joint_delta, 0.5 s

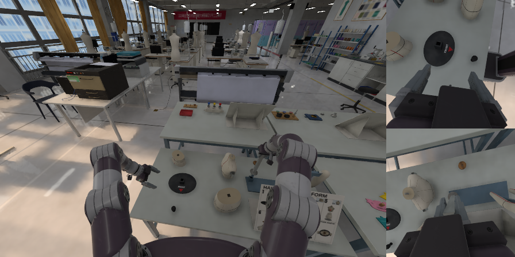R joints 27 51 10 66 14 32 -31, 605 -436 302, 37 -5 -93, -13 -99 0, 22. L joints 27 66 2 86 -133 -53 24, 483 257 190, 7 -63 -78, -100 -1 -8, 94. Torso joints 779. Base. Camera 31 2 968, 79 2 -62, 3 -100 0

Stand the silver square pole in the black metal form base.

R500499500500500500500478 L513516497486428456525500 B500500500
